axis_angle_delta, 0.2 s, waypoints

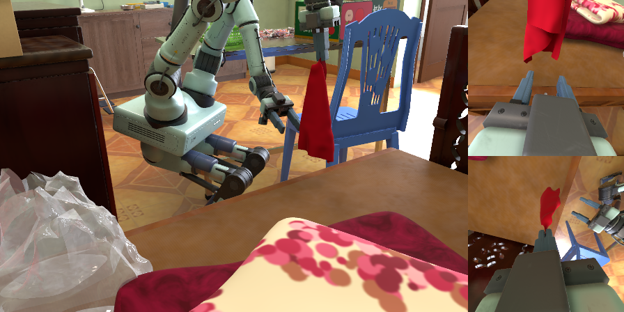R 471 -212 381, 15 -2 -99, -96 24 -15, 2. L 375 -168 155, 65 -64 -40, -71 -71 0, 49. Camera 680 -1348 574, -36 85 -39, 93 38 -3

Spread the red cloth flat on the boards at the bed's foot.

right position: 0.3 -0.5 -0.3; rotation: 0.13 -0.05 -0.99 18.7; gripper: 0.0
left position: -0.4 0.1 -0.1; rotation: -0.12 0.01 0.99 0.4
